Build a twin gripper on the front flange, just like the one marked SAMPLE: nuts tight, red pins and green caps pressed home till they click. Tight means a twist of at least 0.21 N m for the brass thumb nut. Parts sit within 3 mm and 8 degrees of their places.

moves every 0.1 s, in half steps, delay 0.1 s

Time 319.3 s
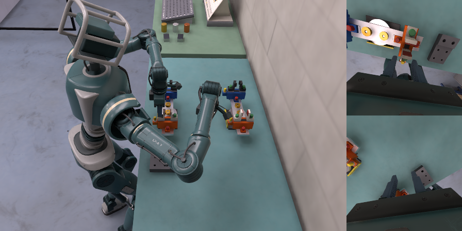C545 R543727452500600500456500410043e522694383 L495740493500600500503500400044e477688565

R500500500500500500540 L463454568500500500540
R500500502500500500540 L453474588500500500540
R500500502500500500540 L449490598500500502539
R500500500 L447496602e425508593
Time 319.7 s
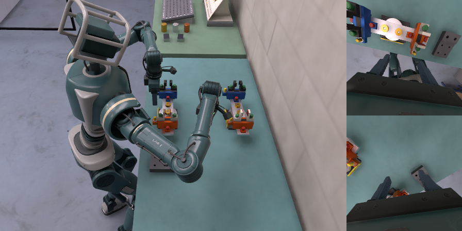C545 R543727452500600500456500410079e522694383 L488730506501600500503500400080e470684578

L447496600
L445494599
L445496601
L447498602
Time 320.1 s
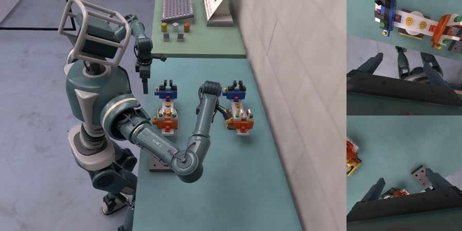C545 R543727452500600500456500410110e522694383 L476728528500600499503499400110e451687597

L447496600e375518561
L449496592500500500500
L455496586
L467498562
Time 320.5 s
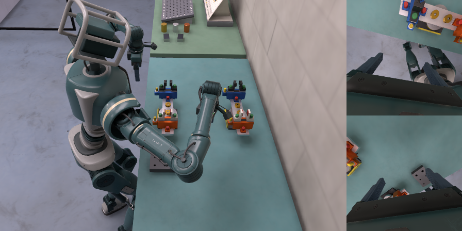C545 R543727452500600500456500410110e522694383 L465727549500600499503499400110e425691610

L480500538
L492500518
hold
hold
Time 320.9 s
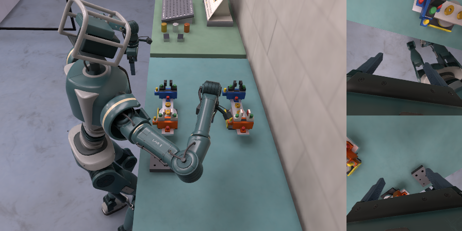C545 R543727452500600500456500410110e522694383 L459727559500600499503499400110e412694613

hold
hold
hold
hold
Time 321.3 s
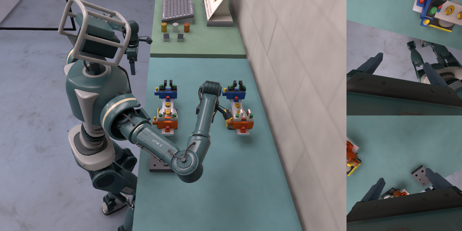C545 R543727452500600500456500410110e522694383 L460727559500600500503500400110e412694613

hold
hold
hold
hold
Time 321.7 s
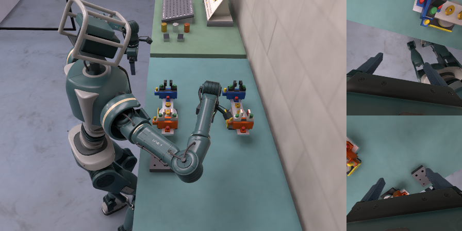C545 R543727452500600500456500410110e522694383 L460727559500600500503500400110e412694613

hold
hold
hold
hold
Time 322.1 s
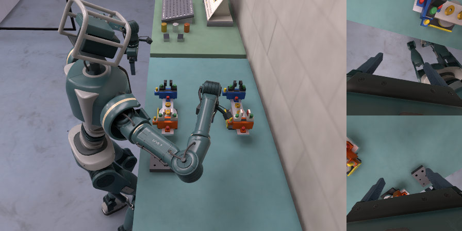C545 R543727452500600500456500410110e522694383 L460727559500600500503500400110e412694613

done
